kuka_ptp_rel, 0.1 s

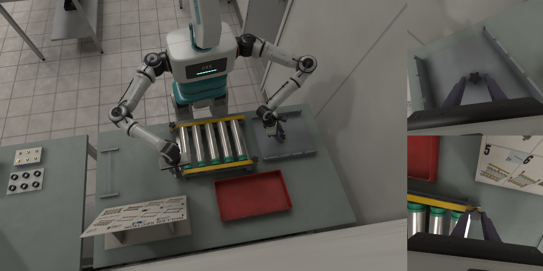R joints 85 43 -80 85 -94 96 -136, 526 -256 965, -1 0 -100, -4 -100 0, 36. L joints 93 51 -117 115 55 -90 135, 455 360 878, 25 50 -83, 90 -44 0, 57. Torso joints 387. Base. Camera 915 -216 2127, -42 11 -90, 26 96 -1

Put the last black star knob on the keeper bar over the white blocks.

R: GRIP(25.5)
L: PTP_REL {A1 0.11, A2 0.29, A3 0.21, A4 -0.22, A5 0.63, A6 0.36, A7 -0.72}
